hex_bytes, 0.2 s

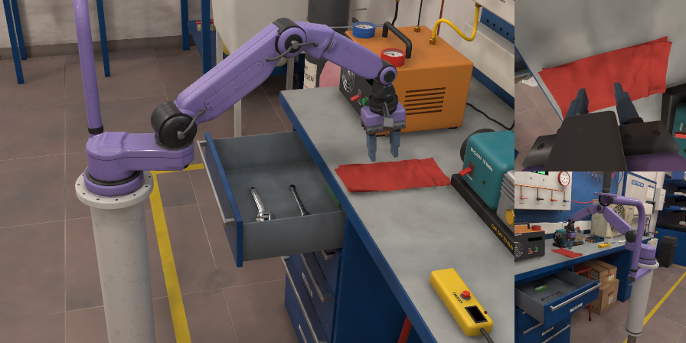R 318 834 1446, 12 99 4, 98 -12 17, 45. Camera 1136, 1 53 85, 100 -1 0

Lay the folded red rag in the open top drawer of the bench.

7996287D08C87EB7E87AE
